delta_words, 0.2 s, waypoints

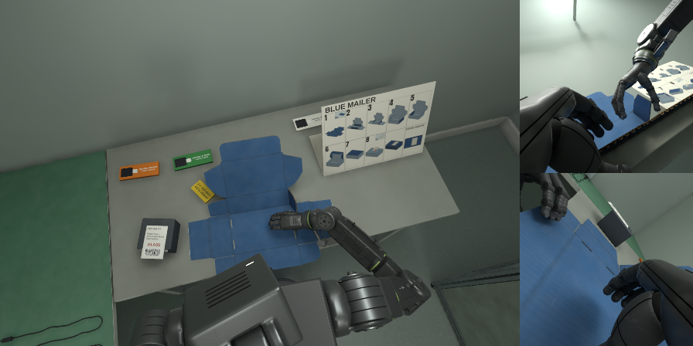R 46 1109 271, -29 95 13, -96 -28 -3, 65, tips 12 1 105, 18 78 105, 4 78 105, -10 79 102, -24 80 90. L -54 1145 121, 43 48 77, -12 87 -48, 40, tips 13 -13 105, 17 -66 105, 3 -66 105, -10 -66 102, -23 -68 92. Base. Camera 1947, -3 92 40, 100 3 0

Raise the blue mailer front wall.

R left 34 down 14 away 21 tipnear 4 cw 2 tipright 15 close 1t500500500i500500500m500500500r500501500l500500500 L left 1 down 2 away 15 tipaway 0t500500499i500500500m500500500r500500500 B500500500
